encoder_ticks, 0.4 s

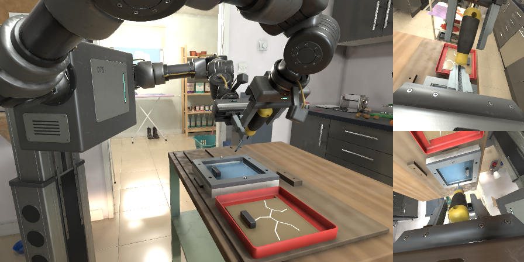R joints 112 32 -109 83 -53 56 47, 551 -131 1117, -28 64 -72, -92 -40 0, 55. L joints 97 21 -97 113 -30 -19 108, 530 -86 1071, 34 -77 -54, -92 -40 0, 5. Torso joints 729. Base. Camera 474 -670 1216, -12 97 -23, 99 12 0
3325,2407,812,2991,1445,2689,2582,55,3154,2288,941,3334,1707,1836,3280,5,729,0,0,2048

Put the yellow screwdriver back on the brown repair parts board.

3329,2408,810,2989,1442,2694,2579,68,3154,2289,941,3334,1708,1836,3279,0,729,0,0,2048
